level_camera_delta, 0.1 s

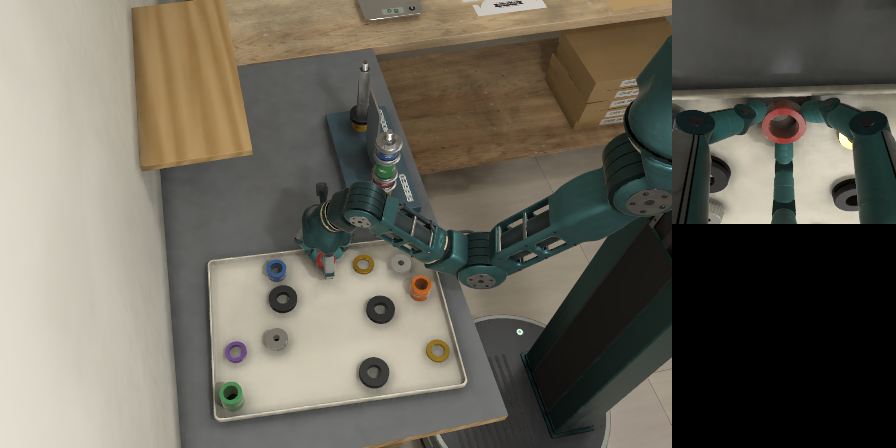R -2 1105 661, 0 100 0, 92 0 -40, 35, tips 0 -26 152, 22 13 152, -21 12 152. Base. Camera 1124, 1 83 56, 100 -2 0

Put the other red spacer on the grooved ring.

R500491500500500500486t500506498i492495497m507496497 B500500500
